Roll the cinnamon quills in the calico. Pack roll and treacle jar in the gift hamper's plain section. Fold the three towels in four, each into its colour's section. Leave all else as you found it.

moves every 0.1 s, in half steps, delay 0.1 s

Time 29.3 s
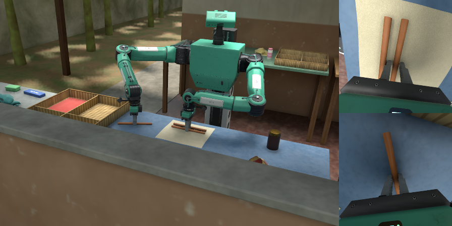C524 R453723700500600500498500600016e428634784 L533722683501600500460500408023e623670664

R541442499500508502500e504474491 L534438497
R571470497500514500500e510480469 L568468493500500502503
R583482494500516500500 L583482488
R585484494500516500500 L586482490
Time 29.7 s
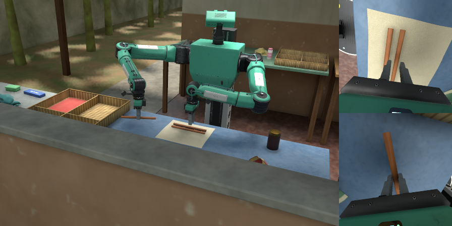C524 R463713699500600500505500600016e429629780 L542711682499600500460500408023e635666662

R581486495502518500500 L582480490
R581486495502518500500e518488453 L582478490
R583484496500516500500e522486452 L580478493e576482502
R583482494500516500500e522488450 L576480494
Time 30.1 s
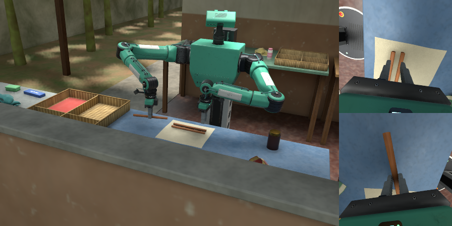C524 R480710698499600500518500598016e433627771 L560707680499600500460500408026e653663661

R582488490500512500500e525492445 L558484496
R579498487500510500500e530496440 L539492500500500498505
R579506485500510498500e534502437 L531494501
R581506485500510498500e537502437 L531492501500500500497
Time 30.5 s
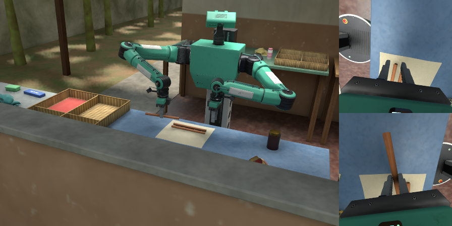C524 R498709695499600500527500596016e439625758 L571704679500600500460500408031e663661663

R581506487500508500500e540504438 L533494503
R581504487500508500500e544504437 L533494503
R579502487500508500500e545502441 L529492504
R579504489500508498500e547504443 L529494504
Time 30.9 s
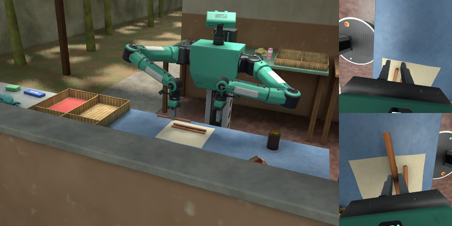C524 R516710692499600501534499594016e449625745 L578703679499600500460500408028e670660665

R579506487500510498500 L529494504
R575506486498510500500 L529494502
R557522490 L519498504
R532534495
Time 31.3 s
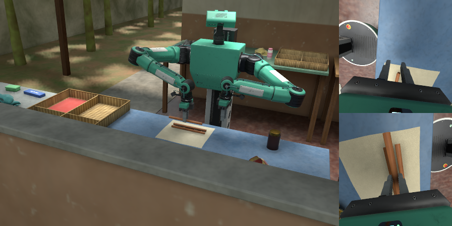C524 R532712688499600500540500592016e459628734 L585702679499600500460500408028e676659667

R510524500
hold
R500498502
hold
